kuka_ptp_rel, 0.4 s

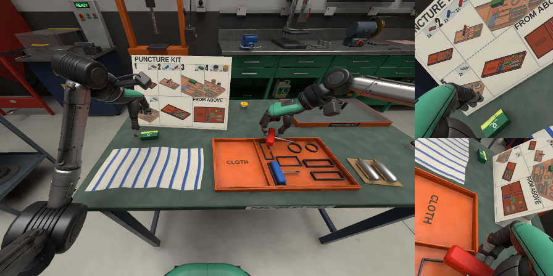R joints 116 62 -111 93 123 -55 -48, 541 -235 927, 1 -1 -100, 39 92 0, 18, tips 15 28 124, 23 61 126, 6 61 125, -10 42 56, -22 41 51. L joints 46 23 -10 116 24 -110 20, 536 218 982, 0 0 -100, -100 0 0, 96, tips 15 12 123, 21 -106 124, 4 -106 125, -13 -107 122, -28 -104 102. Torso joints 211. Base. Head 0 34. Camera 160 0 1264, 72 0 -69, 0 -100 0

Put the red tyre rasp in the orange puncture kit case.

R: PTP_REL {A1 -7.58, A2 -5.06, A3 4.35, A4 -6.96, A5 5.78, A6 -9.68, A7 -21.75}
R: GRIP(3.4)
